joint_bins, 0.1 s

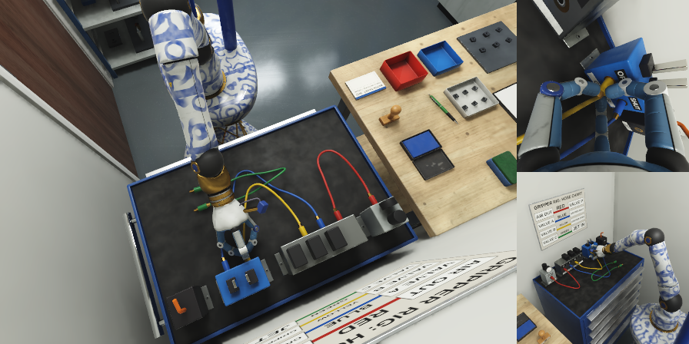R joints 18 26 7 107 -41 -12 91, 698 -97 48, 84 -1 -55, 27 -86 43, 9, tips 0 -13 133, 11 6 128, -11 3 133. Torso joints 490. Base. Camera 767 -82 786, -33 13 -94, 40 92 -1

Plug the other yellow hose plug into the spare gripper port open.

130 128 130 127 126 129 129 0 128 128 128 128 128 128 128 128 128 128 128 128 128
